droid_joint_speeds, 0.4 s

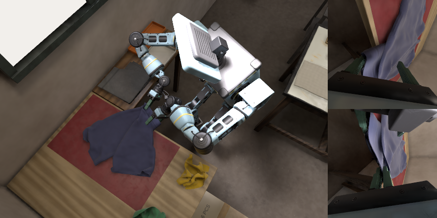R joints 112 48 -122 138 -6 -74 14, 473 -157 40, 84 21 -50, 48 12 87, 6. L joints 110 8 -103 109 -149 86 11, 502 -48 40, 70 -10 -71, 70 -11 71, 88. Torso joints 381. Base. Camera 755 440 1364, -25 -36 -90, -82 58 0

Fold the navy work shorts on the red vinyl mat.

[0.00, 0.00, 0.00, 0.00, 0.00, 0.00, 0.00, 0.94, -0.01, 0.00, -0.01, 0.02, -0.01, 0.01, 0.01, 0.31, 0.000, 0.000, 0.000, 0.000]
